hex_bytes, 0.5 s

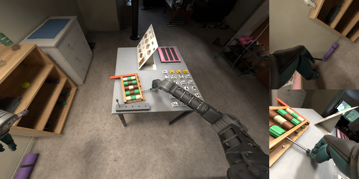R 169 657 426, 0 100 0, -19 0 98, 0, tips 15 43 124, 23 50 125, 7 50 125, -10 40 60. L -604 510 -9, 2 87 -49, 100 2 7, 21, tips 15 -21 124, 15 -72 125, 7 -44 74, -10 -41 66. Base. Head -20 57. Camera 695, 0 84 54, 100 0 0

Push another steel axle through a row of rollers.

8937F57FD800800800FFF8008008008008008008008008008008127DC800800800800800800C79800800800800800800800800800800800800800800800800800
